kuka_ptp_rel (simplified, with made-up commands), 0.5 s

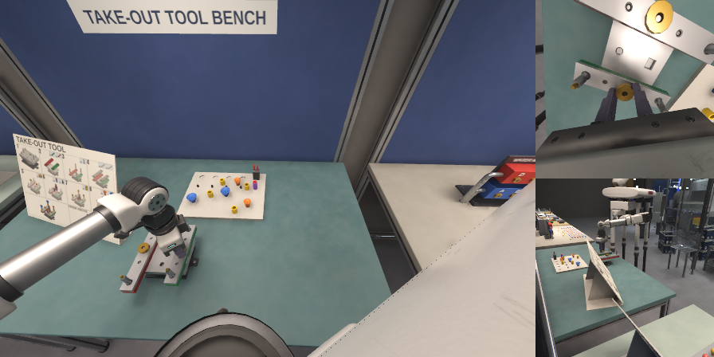R joints -73 99 93 132 85 81 28, 595 45 94, 0 0 -100, 100 6 0, 29. Torso joints 682. Base. Camera 242 -40 627, 62 -35 -70, -49 -87 0

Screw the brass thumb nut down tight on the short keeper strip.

PTP_REL {A1 -0.05, A2 -1.92, A3 -0.74, A4 -0.02, A5 0.96, A6 1.84, A7 57.05}
GRIP(0.0)
